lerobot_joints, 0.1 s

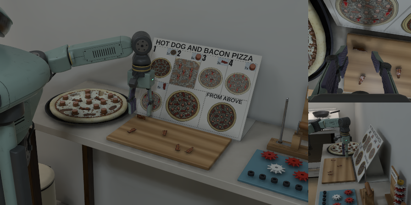R joints -32 105 79 89 75 101 115, 745 -130 56, 0 0 -100, 10 -100 0, 52. Torso joints 563. Camera -501 -775 711, 82 39 -41, 44 -90 3
{"j1.pos": -32.4, "j2.pos": 105.2, "j3.pos": 78.6, "j4.pos": 88.9, "j5.pos": 74.8, "j6.pos": 101.1, "j7.pos": 114.9, "grip.pos": 43, "t1.pos": 563.4}

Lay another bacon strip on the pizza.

{"j1.pos": -32.4, "j2.pos": 104.5, "j3.pos": 77.9, "j4.pos": 89.2, "j5.pos": 75.3, "j6.pos": 101.7, "j7.pos": 123.3, "grip.pos": 43, "t1.pos": 563.4}
